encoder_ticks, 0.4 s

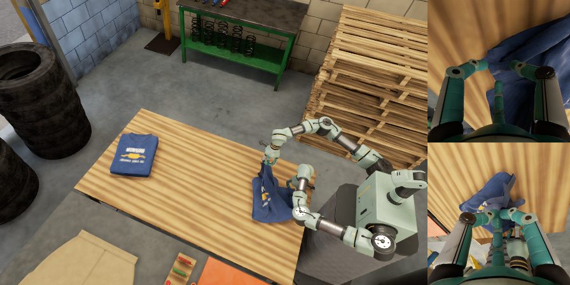R joints 100 29 -100 72 -104 95 -25, 614 -169 236, 5 15 -99, -79 -60 -13, 0, tips 0 -7 144, 7 6 144, -5 1 142. L joints 66 -10 -86 83 -154 117 158, 397 -154 63, 1 0 -100, -28 96 0, 44, tips 0 30 147, 26 -15 147, -26 -15 147. Torso joints 407. Base. Camera 681 802 1604, 18 -58 -80, -94 -34 4
3181,2377,906,2866,863,3125,1763,0,0,-7,144,7,6,144,-5,1,142,2801,1939,1073,2994,294,3375,3845,44,0,30,147,26,-15,147,-26,-15,147,407,0,0,2048

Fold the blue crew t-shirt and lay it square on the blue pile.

3181,2377,905,2865,863,3125,1763,36,0,20,123,-25,-15,111,26,-15,112,2794,1938,1069,3026,282,3393,3885,44,0,31,147,26,-15,147,-26,-15,147,407,0,0,2048
